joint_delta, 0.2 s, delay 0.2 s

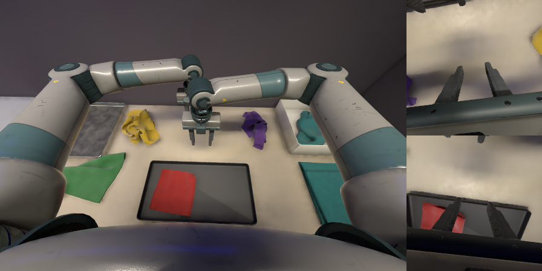R joints 82 15 -93 117 -99 89 -78, 458 18 146, 0 0 -100, -1 -100 0, 60. L joints 81 23 -89 99 81 -88 -104, 594 55 138, 0 0 -100, 1 100 0, 50. Torso joints 764. Base. Camera 132 2 677, 56 2 -83, 3 -100 0

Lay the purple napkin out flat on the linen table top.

R500499500502499501502500 L500501500503499500502500 B519495500
